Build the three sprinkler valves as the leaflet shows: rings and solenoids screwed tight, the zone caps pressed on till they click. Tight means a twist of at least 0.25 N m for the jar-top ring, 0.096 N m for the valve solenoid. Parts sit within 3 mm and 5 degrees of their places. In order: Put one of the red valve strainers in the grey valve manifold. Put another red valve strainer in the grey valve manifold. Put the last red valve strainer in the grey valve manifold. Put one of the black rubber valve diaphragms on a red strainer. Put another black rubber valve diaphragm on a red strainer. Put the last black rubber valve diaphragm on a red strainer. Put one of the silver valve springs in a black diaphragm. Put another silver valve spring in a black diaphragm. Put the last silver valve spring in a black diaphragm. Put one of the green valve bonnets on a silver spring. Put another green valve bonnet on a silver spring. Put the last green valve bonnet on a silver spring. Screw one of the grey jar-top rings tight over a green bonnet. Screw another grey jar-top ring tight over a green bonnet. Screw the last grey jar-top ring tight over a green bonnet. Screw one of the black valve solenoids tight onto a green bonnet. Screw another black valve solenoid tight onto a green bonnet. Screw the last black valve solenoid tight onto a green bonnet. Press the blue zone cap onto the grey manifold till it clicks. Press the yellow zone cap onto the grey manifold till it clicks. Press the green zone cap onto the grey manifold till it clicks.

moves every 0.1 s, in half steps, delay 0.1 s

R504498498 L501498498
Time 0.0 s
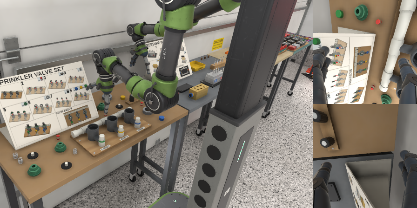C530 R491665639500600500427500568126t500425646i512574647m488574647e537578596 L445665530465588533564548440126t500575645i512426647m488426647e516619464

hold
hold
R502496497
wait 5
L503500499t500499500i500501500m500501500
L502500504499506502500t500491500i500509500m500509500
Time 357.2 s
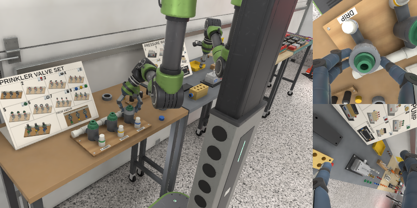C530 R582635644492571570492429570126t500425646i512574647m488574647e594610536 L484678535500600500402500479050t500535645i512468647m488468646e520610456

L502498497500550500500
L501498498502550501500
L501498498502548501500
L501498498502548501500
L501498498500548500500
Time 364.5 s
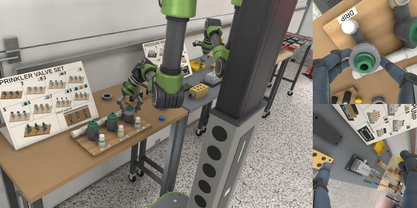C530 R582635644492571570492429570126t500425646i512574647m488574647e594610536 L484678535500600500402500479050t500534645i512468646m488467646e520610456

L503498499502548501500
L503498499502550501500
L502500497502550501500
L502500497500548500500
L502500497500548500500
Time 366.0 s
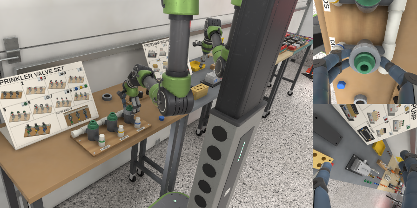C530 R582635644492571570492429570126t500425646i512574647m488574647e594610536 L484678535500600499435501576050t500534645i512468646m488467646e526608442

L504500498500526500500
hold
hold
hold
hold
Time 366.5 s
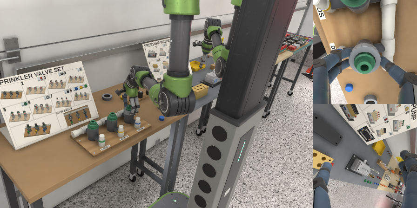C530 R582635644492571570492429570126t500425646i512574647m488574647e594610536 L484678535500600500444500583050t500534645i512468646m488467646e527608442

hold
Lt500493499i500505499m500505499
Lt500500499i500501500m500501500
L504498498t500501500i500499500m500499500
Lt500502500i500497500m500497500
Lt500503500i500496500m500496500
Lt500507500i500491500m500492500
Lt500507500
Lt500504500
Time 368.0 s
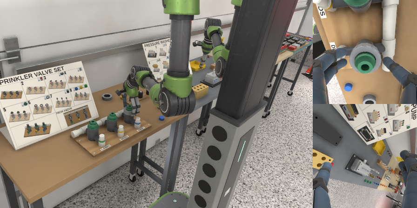C530 R582635644492571570492429570126t500425646i512574647m488574647e594610536 L484678535500600500440500580068t500544645i512458646m488458646e527608442

L500498500500404500500
L500498500500386500500
L499498502501374503500
L499498502501368503500
L499498502501368503500
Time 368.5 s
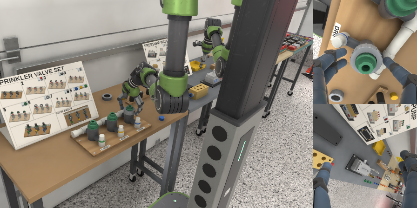C530 R582635644492571570492429570126t500425646i512574647m488574647e594610536 L484678534501600500404501527068t500544645i512458646m488458646e523609447

L500498500499372502500
L501498498497386501500
L501498498498404499500
L501498498498428499500
L501498498498450499500
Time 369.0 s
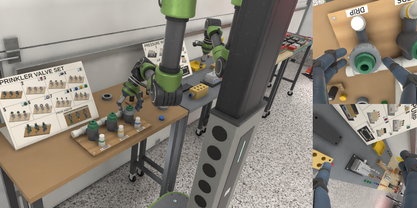C530 R582635644492571570492430571126t500425646i512574647m488574647e594610536 L484678535500600501416500445068t500544645i512458646m488458646e519610461

L502498497498468499500
hold
hold
hold
hold
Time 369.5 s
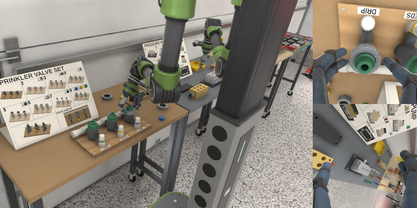C530 R582635644492571570492429570126t500425646i512574647m488574647e594610536 L484678535500600500432500427068t500544645i512458646m488458646e518610465

Lt500495500i500504500m500504500
Lt500488500i500512500m500512500
Lt500488500i500512500m500512500
Lt500488500i500512500m500512500
Lt500499500i500504500m500504500
Lt500495499
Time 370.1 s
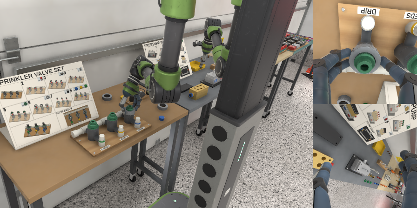C530 R582635644492571570492429570126t500425646i512574647m488574647e594610536 L484678535500600500432500427051t500535646i512467647m488467647e518610465

Lt500489498i500507499m500507499
Lt500485497i500509498m500510498
hold
L500500500500508500500t500485497i500511498m500511498
L500500500500516500500
L500498500500528500500
L500498500502538501500
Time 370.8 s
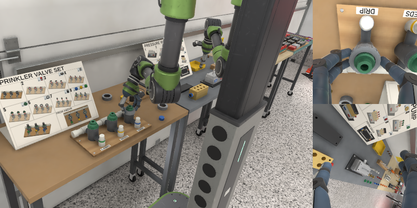C530 R582635644492571570492429570126t500425646i512574647m488574647e594610536 L484678535500600500428500430050t500535645i512468647m488468647e518610465

L500500500502546501500
L501500498502548501500
L501500498500550500500
L500500500500548500500
L501500498500548500500
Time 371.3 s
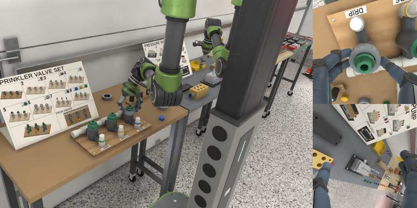C530 R582635644492571570492429570126t500425646i512574647m488574647e594610536 L484678535501600500410501456050t500535645i512468647m488468647e519610460

L501500498502548501500
L501500498502550501500
L501498498502550501500
L501500498500548500500
L501500498500548500500
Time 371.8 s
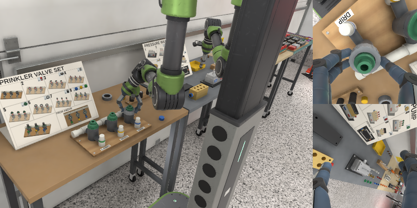C530 R582635644492571570492429570126t500425646i512574647m488574647e594610536 L484678535500600500401501490050t500535645i512468647m488468647e521610454

L503500499500548500500
L503500499502548501500
L503500499502548501500
L503500499502548501500
L503500499500548500500
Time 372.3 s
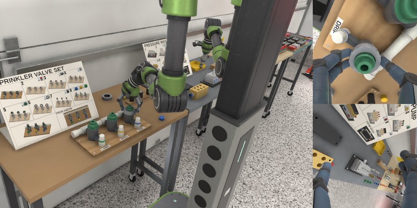C530 R582635644492571570492429570126t500425646i512574647m488574647e594610536 L484678535500600500403500523050t500535645i512468647m488468647e522609449

L502500501500550500500
L502500501500550500500
L503500499502548501500
L503500499502548501500
L503500499501548498500
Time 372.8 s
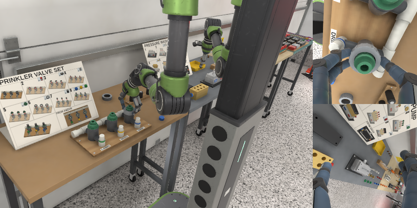C530 R582635644492571570492429570126t500425646i512574647m488574647e594610536 L484678535500600499417500555050t500535645i512468647m488468647e524609445

L503500499501548498500
L504500498501548498500
L503500499502542501500
L503500499502532501500
L503500499500520500500
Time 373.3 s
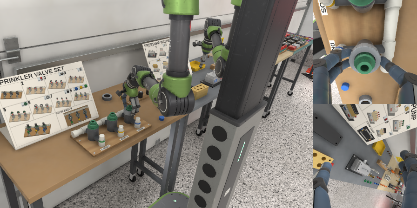C530 R582635644492571570492429570126t500425646i512574647m488574647e594610536 L484678535500600500439500579050t500535645i512468647m488468647e526608442

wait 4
Lt500489498i500508498m500508498
Lt500496500i500503500m500503500
Lt500501500i500499500m500499500
Lt500502500i500498500m500498500
L503500499t500503500i500497500m500497500
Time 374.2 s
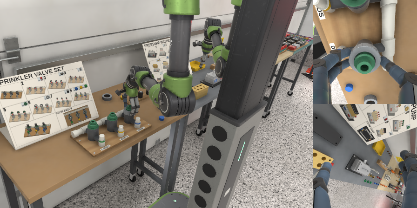C530 R582635644492571570492429570126t500425646i512574647m488574647e594610536 L484678535500600500444500583053t500537645i512466647m488466647e527608442

Lt500504500i500496500m500496500
Lt500508500i500492500m500492500
Lt500505500
hold
hold
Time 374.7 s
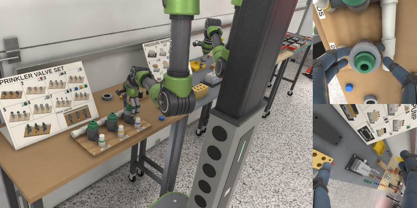C530 R582635644492571570492429570126t500425646i512574647m488574647e594610536 L484678535500600500444500583067t500543645i512459647m488459647e527608442

L501498498500498500500
L501498498500484500500
L501498498500466500500
L501500498500440500500
L501500498500416500500
L501500498502394501500
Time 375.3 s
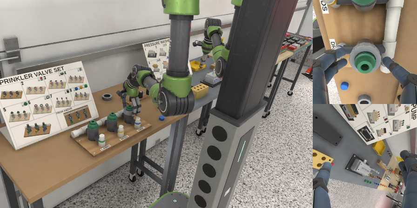C530 R582635644492571570492429570126t500425646i512574647m488574647e594610536 L484678535501600499427501569068t500543645i512458647m488458647e525608444

L500498500501378503500
L497498501501370503500
L497498501501366503500
L498498499499370502500
L500498500499376502500
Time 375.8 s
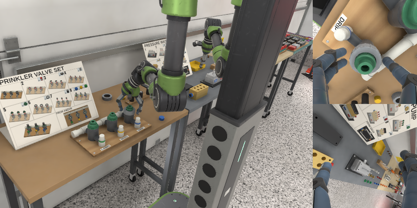C530 R582635644492571570492429570126t500425646i512574647m488574647e594610536 L484679535501600501401501490068t500543645i512458647m488458647e520610454

L503498499497396501500
L503498499498416499500
L501498498498440499500
L502498497498458499500
L500498496498476499500
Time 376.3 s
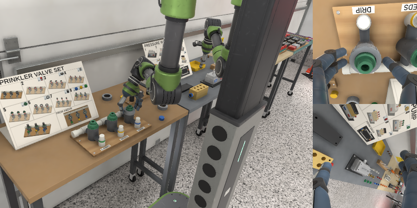C530 R582635644492571570492430571126t500425646i512574647m488574647e594610536 L484678535500600501425500434068t500543645i512458647m488458647e518610463

hold
hold
hold
hold
Lt500492500i500508500m500508500
Lt500488500i500512500m500512500
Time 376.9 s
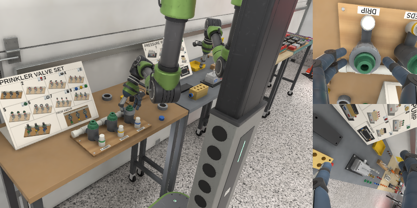C530 R582635644492571570492429571126t500425646i512574647m488574647e594610536 L484678535500600500432500427068t500543645i512458647m488458647e518610465

Lt500488500i500512500m500512500
Lt500492500i500512500m500512500
Lt500499500i500505500m500501500
Lt500494499i500503499m500505499
Lt500488497i500506498m500508497
Lt500484496i500509497m500511497
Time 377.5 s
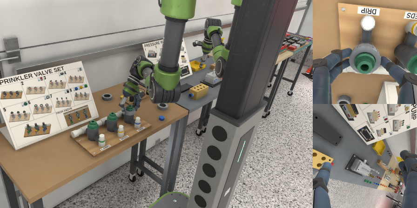C530 R582635644492571570492429571126t500425646i512574647m488574647e594610536 L484678535500600500432500427051t500536646i512468647m488467647e518610465

L501500498500504500500
L501500498500512500500i500510498m500512498
L501500498500522500500
L501500498502534501500
L501500498502542501500
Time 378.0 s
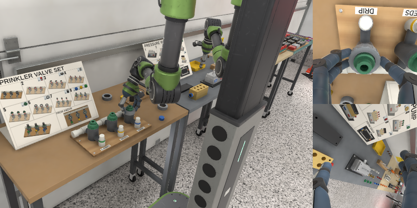C530 R582635644492571570492429570126t500425646i512574647m488574647e594610536 L484678535500600500427500432049t500534645i512468646m488467647e518610464

L501500498500546500500
L501500498500548500500
L501500498500548500500
L501500498502550501500
L503500499502550501500
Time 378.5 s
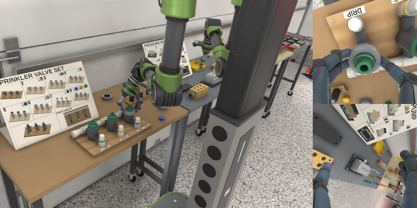C530 R582635644492571570492429570126t500425646i512574647m488574647e594610536 L484678535500600500409500459049t500534645i512468646m488467647e519610459

L503500499500550500500
L503500499500548500500
L501500498500548500500
L501500498502548501500
L501498498502548501500
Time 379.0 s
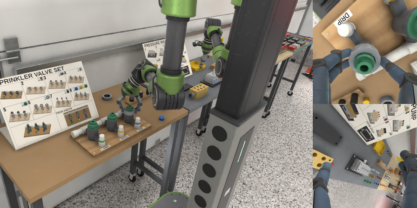C530 R582635644492571570492429570126t500425646i512574647m488574647e594610536 L484679535500600500400500493049t500534645i512468646m488467647e521610454

L503498499502548501500
L503500499500548500500
L503500499500550500500
L502500501500550500500
L503500499502548501500
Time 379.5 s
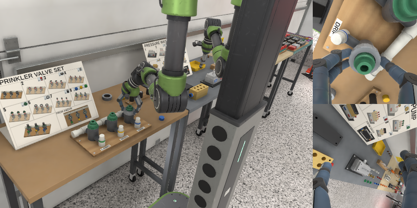C530 R582635644492571570492429570126t500425646i512574647m488574647e594610536 L484679535500600499404500527049t500534645i512468646m488468647e522609448

L503498499502548501500
L503498499502548501500
L503498499500548500500
L503500499500548500500
L503500499501548498500
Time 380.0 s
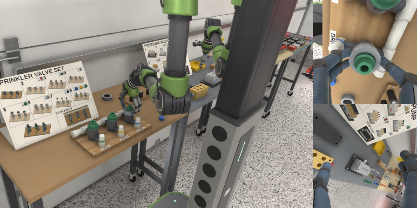C530 R582635644492571570492429570126t500425646i512574647m488574647e594610536 L484679535500600499418500558049t500534645i512469646m488468647e524609444

L503500499501550498500
L503500499501546498500
L504500500502538501500
L504500500502526501500
hold
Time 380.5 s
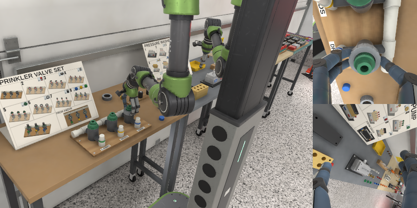C530 R582635644492571570492429570126t500425646i512574647m488574647e594610536 L483679535500600500440500580049t500534645i512468646m488468647e527608442

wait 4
Lt500493499i500505499m500506499
Lt500501500i500501500m500501500
Lt500502500i500499500m500499500
Lt500502500i500497500m500497500
L503498499t500503500i500496500m500496500
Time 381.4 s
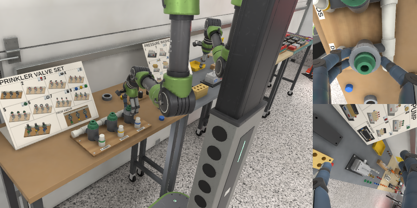C530 R582635644492571570492429570126t500425646i512574647m488574647e594610536 L484679535500600500444500583053t500537645i512467647m488466647e527608442

Lt500507500i500491500m500492500
Lt500507500
Lt500504500
hold
hold
L501500498500492500500
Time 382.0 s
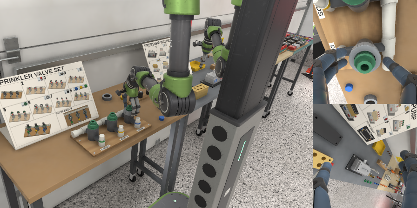C530 R582635644492571570492429570126t500425646i512574647m488574647e594610536 L484678535500600500444500583068t500543645i512458646m488458647e527608442

L501500498500476500500
L501500498500452500500
L501500498500428500500
L501498498500404500500
L500498500500386500500
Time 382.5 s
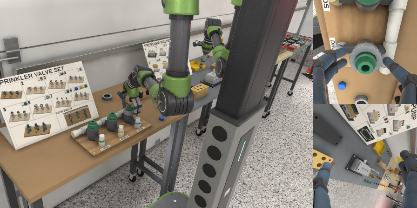C530 R582635644492571570492429570126t500425646i512574647m488574647e594610536 L484679535501600500427501568068t500543645i512458646m488458647e526608443

L498498499502374501500
L497498501501368503500
L497498501499368502500
L499498502499372502500
L500498500497384501500
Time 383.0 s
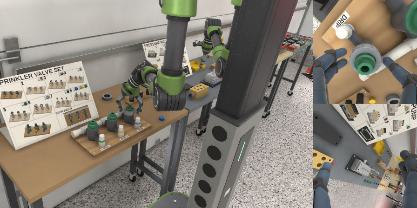C530 R582635644492571570492429570126t500425646i512574647m488574647e594610536 L484679535501600501401501490068t500543645i512458646m488458647e521610453

L501498498497404501500
L502498497498428499500
L502498497498450499500
L502498497498468499500
hold
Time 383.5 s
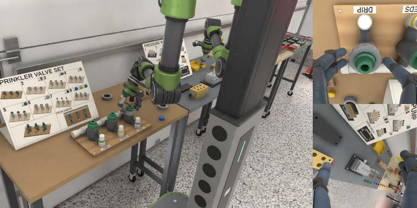C530 R582635644492571570492430571126t500425646i512574647m488574647e594610536 L484679535500600501427500432068t500543645i512458646m488458647e518610464

hold
hold
hold
Lt500496500i500504500m500504500
Lt500488500i500512500m500512500
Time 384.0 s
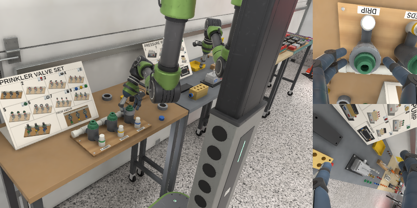C530 R582635644492571570492430571126t500425646i512574647m488574647e594610536 L484678535500600500432500427068t500543645i512458646m488458647e518610465

Lt500488500i500512500m500512500
Lt500488500i500512500m500512500
Lt500499500i500504500m500501500
Lt500496499i500503499m500503499
Lt500491498i500506499m500507498
Lt500487497i500508498m500509498
hold
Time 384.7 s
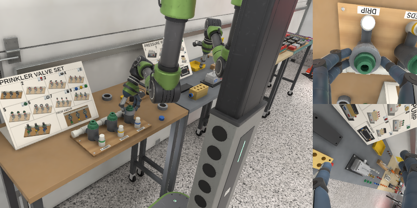C530 R582635644492571570492430571126t500425646i512574647m488574647e594610536 L484679535500600500432500427050t500535645i512467647m488468647e518610465

L501498498500508500500i500509498m500509498
L500498500500516500500
L501498498500528500500
L501498498502538501500
L501498498502546501500
L501498498500548500500
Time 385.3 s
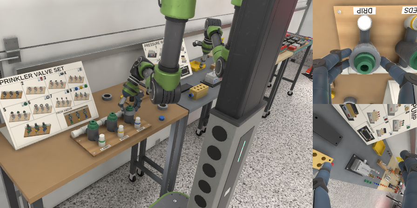C530 R582635644492571570492429570126t500425646i512574647m488574647e594610536 L484679535500600500421500439050t500535645i512467646m488468647e519610462

L501498498500548500500
L501498498500548500500
L501498498502550501500
L502498497502550501500
L501498498502548501500
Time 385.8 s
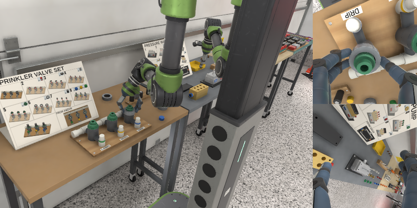C530 R582635644492571570492429571126t500425646i512574647m488574647e594610536 L484679535500600500406500466050t500534645i512467646m488468647e520610458

L501500498500548500500
L501500498500548500500
L501500498500548500500
L501500498502548501500
L501500498502550501500
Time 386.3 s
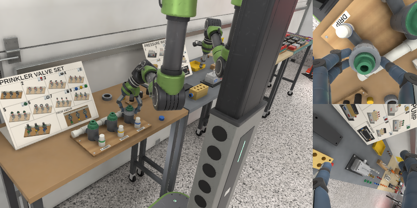C530 R582635644492571570492429570126t500425646i512574647m488574647e594610536 L484679535500600500400500503050t500534645i512467646m488468647e521610451

L501500498502550501500
L503500499500548500500
L503500499500548500500
L503500499500548500500
L503500499502548501500
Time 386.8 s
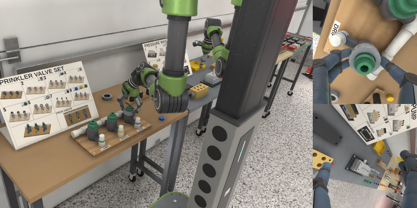C530 R582635644492571570492429570126t500425646i512574647m488574647e594610536 L484679535500600500406500533050t500535645i512468646m488468646e523609447

L503500499502548501500
L504500498501550498500
L504500498501550498500
L502500497500550500500
L500498496500548500500
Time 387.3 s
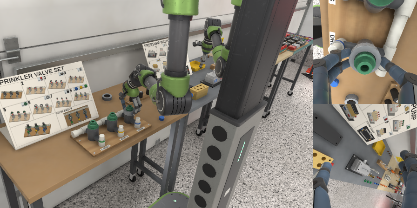C530 R582635644492571570492430571126t500425646i512574647m488574647e594610536 L484679535501600500424501565050t500535645i512468646m488468646e525608443

L501498494500544500500
L502498497500534500500
L505498499502522501500
Li500506499
hold
